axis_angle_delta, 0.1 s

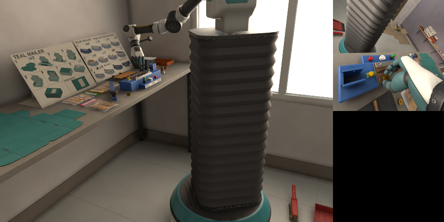R 378 -481 867, 1 1 -100, -15 99 1, 16, tips 15 31 124, 24 61 125, 6 62 125, -10 43 56, -22 42 51. Base. Camera 397 1229 1277, -9 -92 -38, -99 12 -5

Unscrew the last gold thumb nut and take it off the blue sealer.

position: 0.0 0.0 0.2; rotation: -0.75 0.53 -0.40 0.6; gripper: 0.2; thumb: -0.1 0.4 -0.1; index: -0.1 -0.1 0.0; middle: 0.0 -0.1 0.0; ring: 0.0 -0.1 0.3; little: 0.1 -0.1 0.3
base: 0.0 0.0 0.0
